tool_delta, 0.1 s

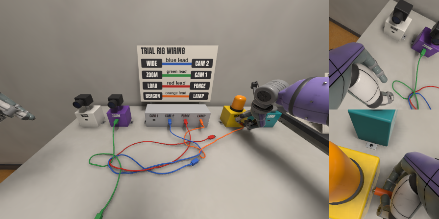R 371 351 431, -44 81 38, 86 50 -7, 0, tips 16 35 105, 19 57 108, 7 45 63, -10 43 56. L -335 150 217, 66 75 5, 61 -50 -61, 10, tips 15 -29 124, 15 -65 126, 6 -43 74, -10 -40 66. Base. Camera 392, 0 52 85, 100 0 0

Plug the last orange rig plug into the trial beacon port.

R507497503500500500499t504520488i504480486m500500500r500500500 L501499500500500500499t500500500i500500500m500500500r500500500 B500500500
